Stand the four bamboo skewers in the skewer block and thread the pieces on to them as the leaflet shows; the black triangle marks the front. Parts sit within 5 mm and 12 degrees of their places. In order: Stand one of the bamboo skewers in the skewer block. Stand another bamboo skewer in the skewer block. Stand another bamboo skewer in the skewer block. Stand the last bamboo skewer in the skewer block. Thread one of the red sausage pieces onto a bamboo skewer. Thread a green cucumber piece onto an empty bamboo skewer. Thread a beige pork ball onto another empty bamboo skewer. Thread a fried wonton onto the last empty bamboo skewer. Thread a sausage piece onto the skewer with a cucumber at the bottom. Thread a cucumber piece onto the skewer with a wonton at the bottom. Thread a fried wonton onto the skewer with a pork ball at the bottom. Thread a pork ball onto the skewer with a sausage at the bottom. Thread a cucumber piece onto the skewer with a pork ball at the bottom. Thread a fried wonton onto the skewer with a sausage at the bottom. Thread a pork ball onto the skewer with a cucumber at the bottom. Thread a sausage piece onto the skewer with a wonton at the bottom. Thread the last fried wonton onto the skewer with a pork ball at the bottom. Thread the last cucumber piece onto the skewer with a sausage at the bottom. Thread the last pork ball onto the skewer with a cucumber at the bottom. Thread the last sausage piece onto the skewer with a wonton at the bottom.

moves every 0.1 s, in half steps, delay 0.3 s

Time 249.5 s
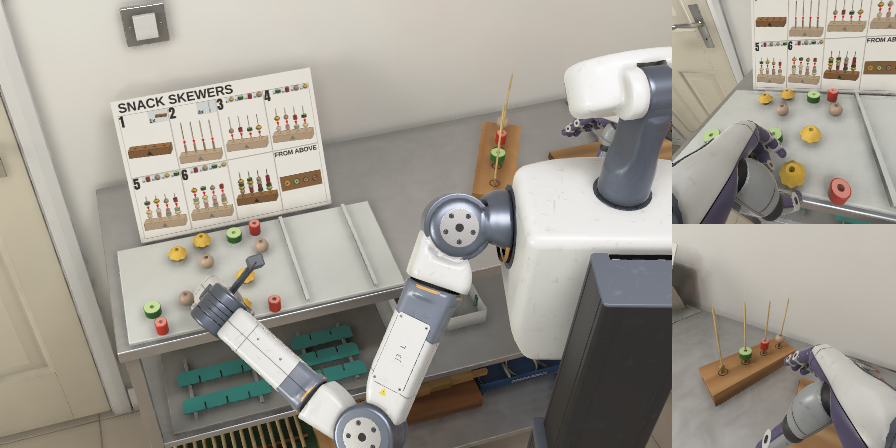C544 R624774594452588498470486594096t515488623i521606624m504606625r487607622l472604602e723731525 L449803515535587536571500430030t515484624i515422626m506457574r490460566l479461560e510778428

hold
L500500500
hold
Lt501494500i500505500
hold
Lt500495500i500505500
Lt500496500i500506500
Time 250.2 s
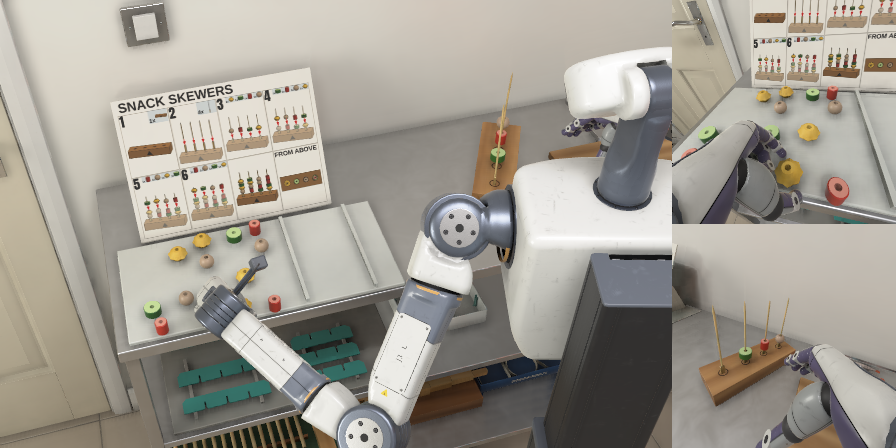C544 R624774594452588498470486594096t515488623i521606624m504606625r487607622l472604602e723731525 L450805516535587536572500430030t515484624i515422626m506457574r490460566l479461560e511779429

hold
Lt500497500i500506500
Lt500497500i500506500
Lt500497500i500506500
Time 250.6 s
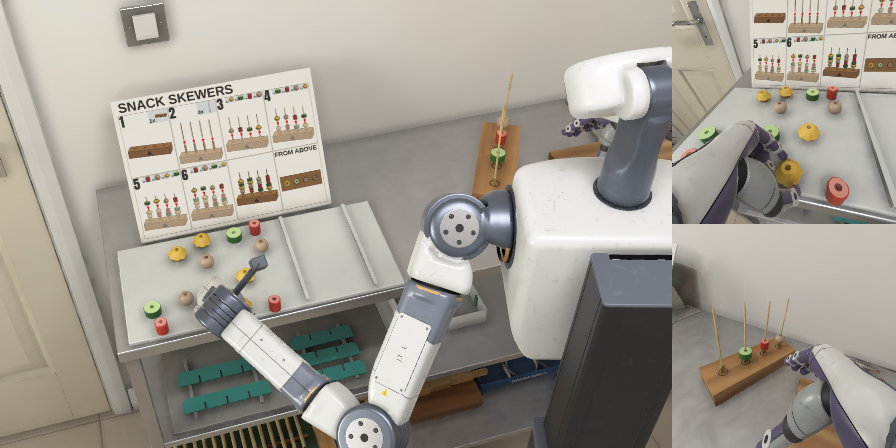C544 R624774594452588498470486594096t515488623i521606624m504606625r487607622l472604602e723731525 L450805516535587536572500430021t515478624i515428626m506457574r490460566l479461560e511779429

Lt500499500i500501499
Lt500497499i500505498r500499499l500500499
Lt500495499i500505498m500500497r500500497l500500497
hold
